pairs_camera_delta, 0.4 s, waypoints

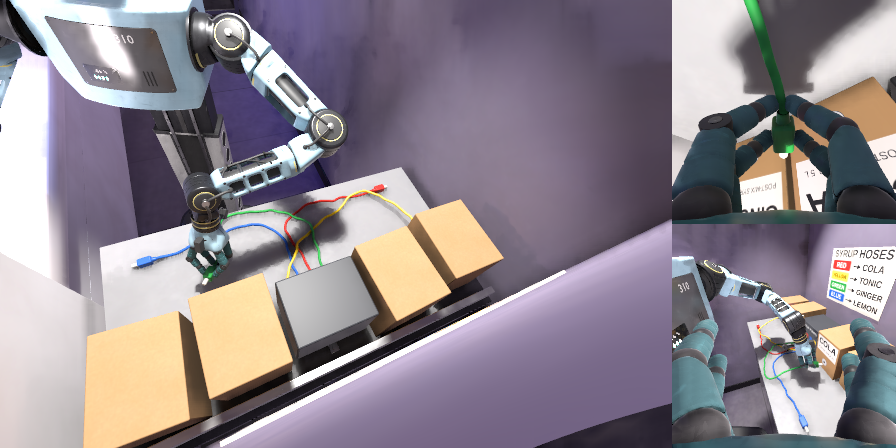R -612 -174 457, 98 4 21, 7 87 -49, 112, tips 19 -66 131, 19 66 131, -19 66 131, -19 -66 131. L -311 107 759, -14 78 61, 98 21 -4, 2, tips 19 7 132, 19 -11 131, -19 -16 130, -19 15 131. Base. Camera 1689, 13 -51 -85

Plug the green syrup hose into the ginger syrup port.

R: position x=+0 y=+0 z=+0 rotation rx=+0.1 ry=+0.1 rz=+0.0 | L: position x=-111 y=+48 z=-24 rotation rx=+13.3 ry=-17.8 rz=-18.4 grip=-2 thumb thumb_x=+0 thumb_y=-37 thumb_z=-30 index index_x=+0 index_y=+48 index_z=-45 middle middle_x=+0 middle_y=+46 middle_z=-39 ring ring_x=+0 ring_y=-47 ring_z=-40 | base forward=+0 left=+0 turn_left=+0.0
